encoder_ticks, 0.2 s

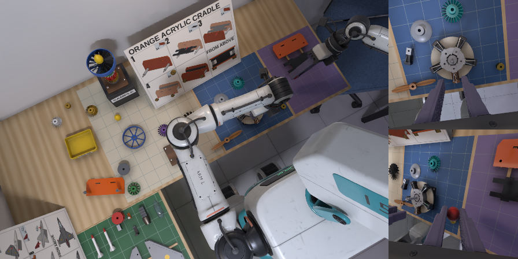R joints 89 74 -97 104 -65 69 -158, 419 -273 127, -1 50 -87, 1 -87 -50, 25. L joints 86 1 -90 96 86 -91 95, 351 -75 118, 1 0 -100, -2 -100 0, 36. Torso joints 374. Base. Camera 228 259 1124, 17 -9 -98, -45 -89 0
3055,2891,948,3234,1310,2832,254,25,3027,2055,1023,3142,3024,1018,3125,36,374,0,0,2048

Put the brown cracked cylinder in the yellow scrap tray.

3056,2892,948,3235,1311,2834,255,0,3018,2051,1006,3148,3016,1039,3152,36,372,0,0,2048
